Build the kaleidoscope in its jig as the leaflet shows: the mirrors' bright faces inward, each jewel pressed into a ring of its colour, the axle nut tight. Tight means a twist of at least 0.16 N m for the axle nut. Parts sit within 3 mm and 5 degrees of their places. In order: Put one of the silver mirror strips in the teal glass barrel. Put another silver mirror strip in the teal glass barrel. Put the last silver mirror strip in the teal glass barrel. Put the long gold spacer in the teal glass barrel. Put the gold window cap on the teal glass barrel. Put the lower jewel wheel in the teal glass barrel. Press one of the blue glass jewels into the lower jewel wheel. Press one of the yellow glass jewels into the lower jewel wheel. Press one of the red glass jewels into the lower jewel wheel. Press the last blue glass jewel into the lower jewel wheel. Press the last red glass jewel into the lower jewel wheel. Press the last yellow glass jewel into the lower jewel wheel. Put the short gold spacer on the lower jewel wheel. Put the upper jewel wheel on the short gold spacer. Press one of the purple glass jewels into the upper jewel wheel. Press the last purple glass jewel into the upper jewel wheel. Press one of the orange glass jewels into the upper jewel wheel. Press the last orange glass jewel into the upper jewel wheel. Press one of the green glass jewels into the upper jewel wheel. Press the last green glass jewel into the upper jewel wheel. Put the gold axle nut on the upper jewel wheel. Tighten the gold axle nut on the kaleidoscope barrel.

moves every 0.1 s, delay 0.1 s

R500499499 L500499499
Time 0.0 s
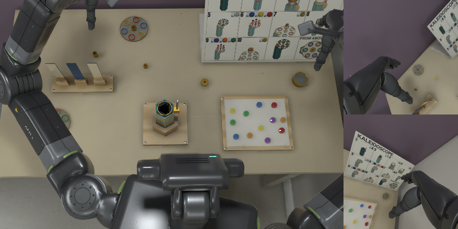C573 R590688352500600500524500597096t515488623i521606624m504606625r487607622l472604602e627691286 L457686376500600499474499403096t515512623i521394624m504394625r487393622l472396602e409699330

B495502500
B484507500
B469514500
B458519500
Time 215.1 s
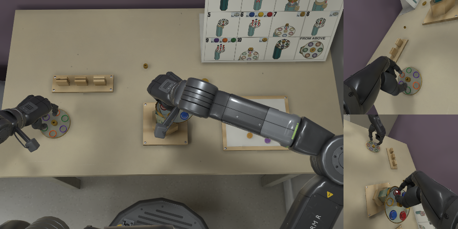C573 R497725326508600501425505566005t515533624i516559625m507545563r490542556l478542551e585672279 L408761326499600499444499417018t514476624i515430625m507457574r490459566l478461559e356703240

R501501499
R501501499
R501501499
hold
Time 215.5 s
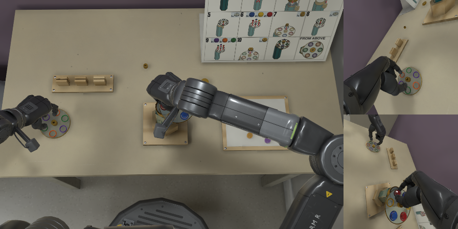C573 R497726326508600501425505566005t515533624i516559625m507545563r490542556l478542551e585673279 L408761326499600499444499417018t515476624i515430625m507457574r490459566l478461559e356703240

R501501499
hold
R501501499
hold
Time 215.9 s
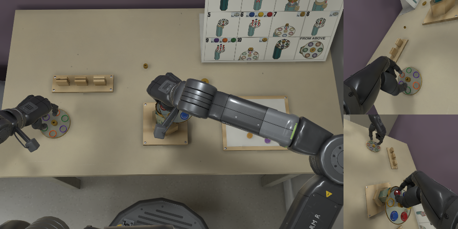C573 R497726326508600501425505566005t515533624i516559625m507545563r490542556l478542551e585673280 L408761326499600499444499417018t515476624i515430625m507457574r490459566l478461559e356703240

R501501499
hold
R501501499
R501501500
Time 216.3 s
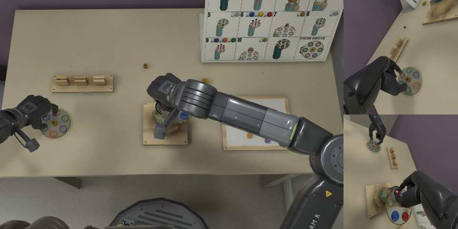C573 R497727326508600501425505566005t515533624i516559625m507545563r490542556l478542551e585673280 L408761326499600499444499417018t514476624i515430625m507457574r490459566l478461559e356703240

R501501500
R501501499
R501499499
hold
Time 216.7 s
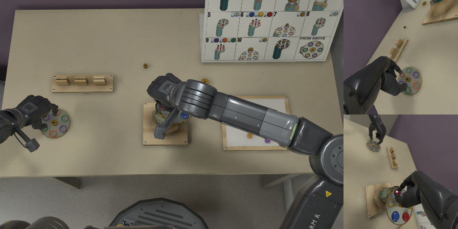C573 R497727326508600501425505566005t515533624i516559625m507545563r490542556l478542551e585673280 L408761325499600499444499417018t515476624i515430625m507457574r490459566l478461559e356703240

hold
hold
hold
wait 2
R501501500
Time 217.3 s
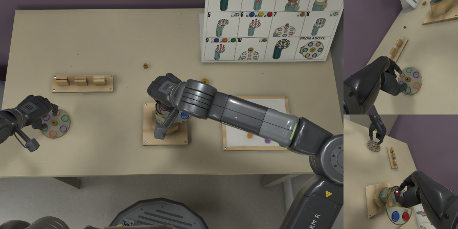C573 R497727326508600501425505566005t515533624i516559625m507545563r490542556l478542551e585673280 L408761326499600499444499417018t515476624i515430625m507457574r490459566l478461559e356703240

R501502499
R501503499
R501503499
hold
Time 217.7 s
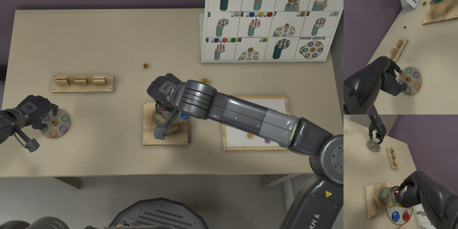C573 R497727326507600501425505566005t515533624i516559625m507545563r490542556l478542551e585674280 L408761325499600499444499417018t514476624i515430625m507457574r490459566l478461559e356703240

hold
R501504500
hold
hold
R501500500t502511497i502490497r500501500
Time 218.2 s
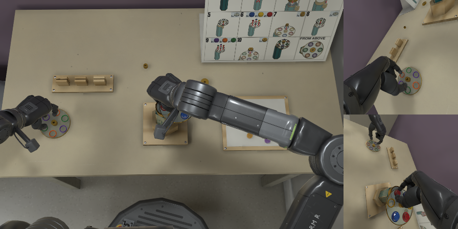C573 R497727326508600501425505566005t515533624i516559625m507545563r490542556l478542551e585674280 L408761325499600499444499417018t515476624i515430625m507457574r490459566l478461559e356703240

R501500499t501504499i501497499r500501500
R501499499t500499500i500501500r500499500
R501497499t500499500r500499500
R501489499t500498500i499501500
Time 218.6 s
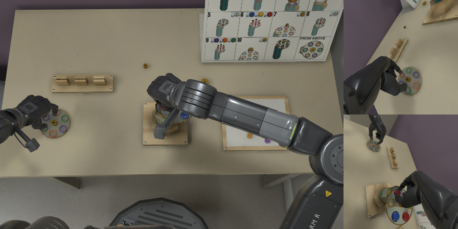C573 R497727326508600501425505566007t515531624i516561625m507545563r490542556l478542551e585673280 L408761326499600499444499417018t515476624i515430625m507457574r490459566l478461559e356703240

R501480499t500498500i500502500
R502470499t500496500i500504500
R504466499500501500500i500505500m500498503r500500503l500499501
R511471499500506500500m500499507r500499504l501498505
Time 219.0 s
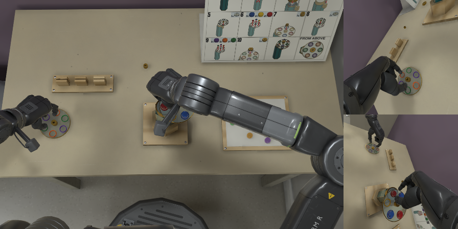C573 R497716326508600501425505566012t515528624i516565625m507544564r490542557l478541551e585669278 L408761326499600499444499417018t514476624i515430625m507457574r490459566l478461559e356703240

R519481498501510500500m499499509r500499507l500499504
R527491498501514501500m499502505l500499503
R531497498501515501500m500500505r500500504l500500502
R533500498500516501500m500500502r500500502
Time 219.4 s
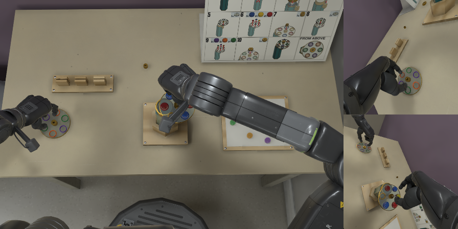C573 R505712326507600501436504577014t515527624i516567625m506544571r490540563l478540556e589666274 L408761325499600499444499417018t514476624i515430625m507457574r490459566l478461559e356703240

R532500498500516501500m500500502r500500502l500500502e516494484
R532500498500516500500m500500501r500500502
R532500498501516500500l500500502
R533502498501516500500
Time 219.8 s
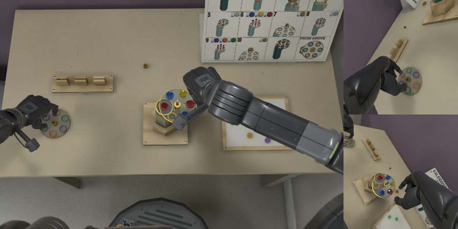C573 R519712326506600500456503590014t515527624i516567625m506543574r490540566l478540558e597664268 L408761326499600499444499417018t515476624i515430625m507457574r490459566l478461559e356703240

R533503499501516501500l501500501
R533507499500516501500
R534513498500516501500l501499501
R533519497501515500500
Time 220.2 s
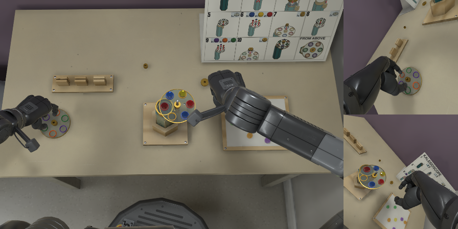C573 R534715326504600499480501598014t515527624i516567625m506543574r490541566l479540559e606666260 L408761325499600499444499417018t515476624i515430625m507457574r490459566l478461559e356703240

R532524496501514500500
R532527496500513500500e513511487
R533529496500514501500 Le500501500
R532529497501514501500
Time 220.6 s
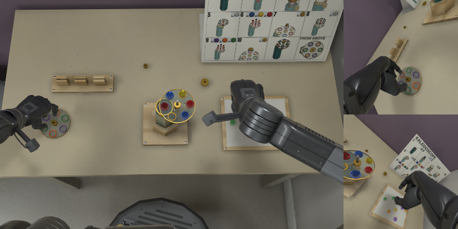C573 R546725325504600499498501600014t515527624i516567625m506543574r490541566l479539560e610670256 L408761325499600499444499417018t515476624i515430625m507457574r490459566l478461559e357704240

R532528497501514500500
R532532496500514500500
R532530497501514500500
R532530497501513501500
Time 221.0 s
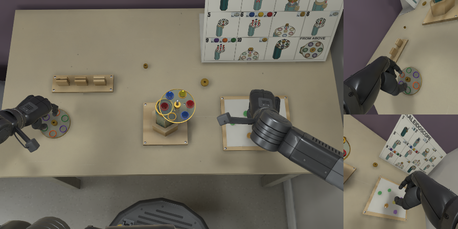C573 R559737324502600500519500598014t515527624i516567625m506543574r490541566l479539560e615676251 L408761325499600499444499417018t514476624i515430625m507457574r490459566l478461559e356703240

R532530497500513501500
R528531497500513500500
R522532497501511500500
R513531498501506500500
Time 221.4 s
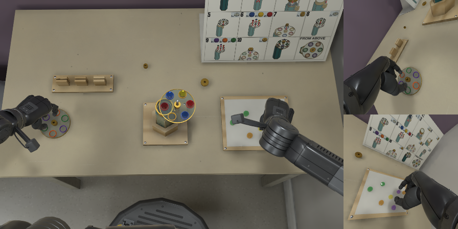C573 R571751324502600500537500593014t515527624i516567625m506543574r490541566l479539560e619683247 L408761325499600499444499417018t515476624i515430625m507457574r490459566l478461559e356703240

R507529499
R502524500
R500517500
R500508500
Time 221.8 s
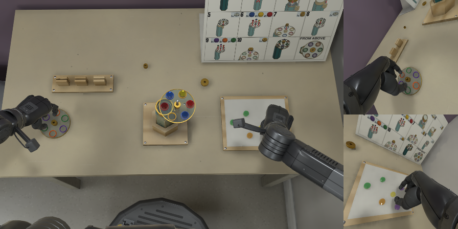C573 R574762324502600500540499592014t515527624i516567625m506543574r490541566l479539560e619689247 L408761325499600499444499417018t515476624i515430625m507457574r490459566l478461559e356703240

hold
R501500499
hold
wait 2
R500500500e499497502
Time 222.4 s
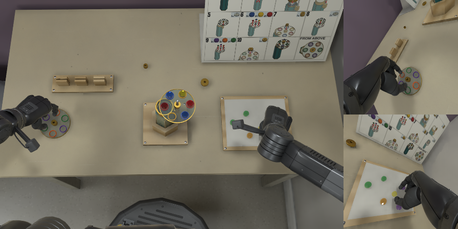C573 R574763323502600500540499592014t515527624i516567625m506543574r490540566l479539560e619690248 L408761325499600499444499417018t514476624i515430625m507457574r490459566l478461559e356703240

R500502500
R500504500
R500506500
R500506501
